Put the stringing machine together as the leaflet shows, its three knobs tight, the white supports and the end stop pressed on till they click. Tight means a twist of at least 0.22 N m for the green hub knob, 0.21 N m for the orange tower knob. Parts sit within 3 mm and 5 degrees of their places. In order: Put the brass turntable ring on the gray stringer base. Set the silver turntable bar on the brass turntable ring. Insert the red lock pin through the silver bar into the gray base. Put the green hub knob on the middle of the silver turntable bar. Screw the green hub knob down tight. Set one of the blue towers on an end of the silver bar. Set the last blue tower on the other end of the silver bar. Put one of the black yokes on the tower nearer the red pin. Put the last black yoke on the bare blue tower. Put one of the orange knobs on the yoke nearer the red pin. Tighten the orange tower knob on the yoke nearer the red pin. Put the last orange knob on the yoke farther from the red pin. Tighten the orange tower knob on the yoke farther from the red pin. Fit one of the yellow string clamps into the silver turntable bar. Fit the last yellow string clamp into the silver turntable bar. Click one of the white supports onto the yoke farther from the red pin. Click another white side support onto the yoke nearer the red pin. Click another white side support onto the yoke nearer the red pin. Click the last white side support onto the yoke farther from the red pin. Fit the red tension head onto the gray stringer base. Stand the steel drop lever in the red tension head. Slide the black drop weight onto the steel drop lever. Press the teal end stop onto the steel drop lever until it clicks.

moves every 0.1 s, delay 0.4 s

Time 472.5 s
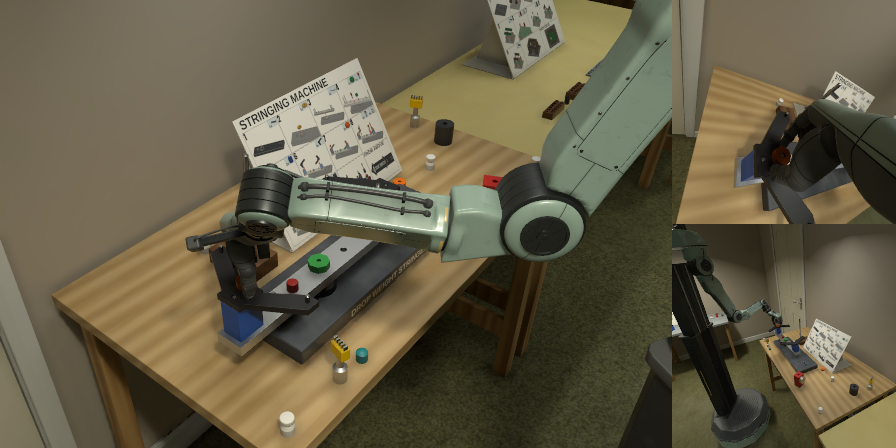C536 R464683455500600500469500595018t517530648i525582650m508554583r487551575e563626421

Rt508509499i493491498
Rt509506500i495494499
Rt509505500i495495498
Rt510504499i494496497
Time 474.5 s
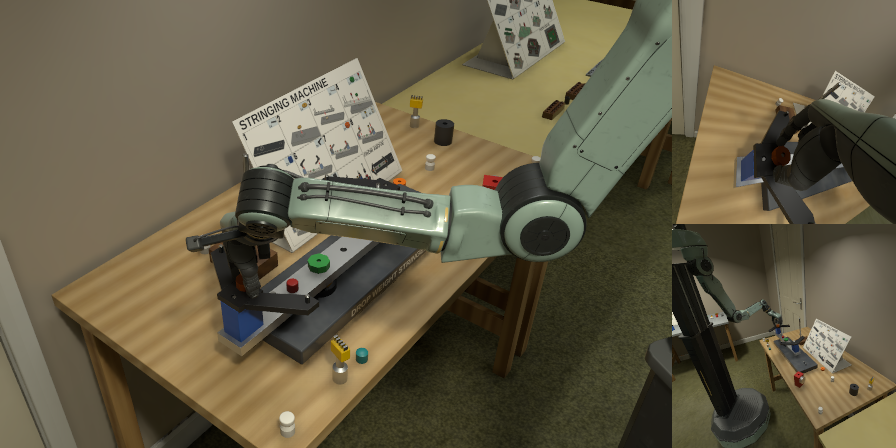C536 R464683455500600500469500595016t510532648i532580650m508554583r487551575e563626421

Rt509506500i495494499
Ri495495499
Rt510505500i495496498
Rt511504499i493497498
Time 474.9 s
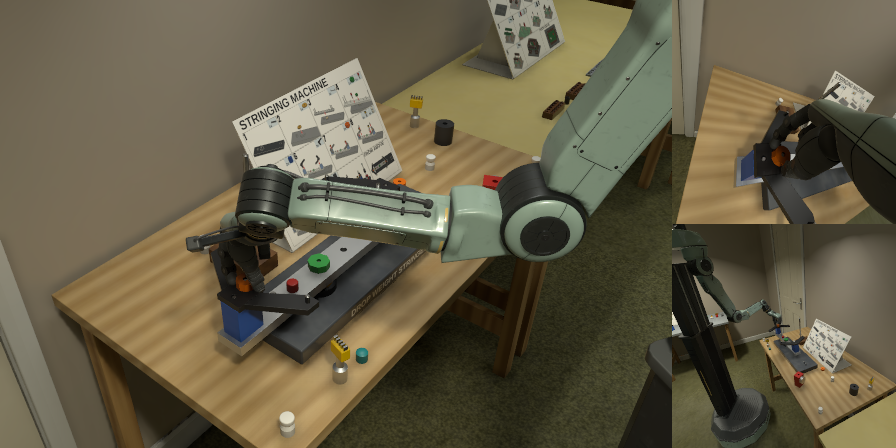C536 R464683454500600500470500595001t502541648i539569649m508554583r487551575e563626421

Rt514504498i492497497
Rt516504499i491497498
Rt518505499i492496498
Rt514507498i492495498
Rt512509498
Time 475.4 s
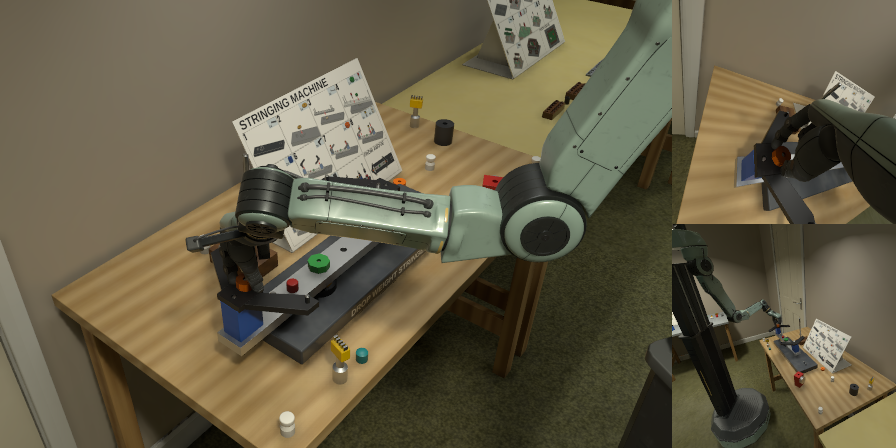C536 R463683454499600500469500595004t503540648i534572650m508554583r487551575e563626421

Rt504506498
Rt501500499i498500499
Rt500494500i497506500
Rt499494500i497507500
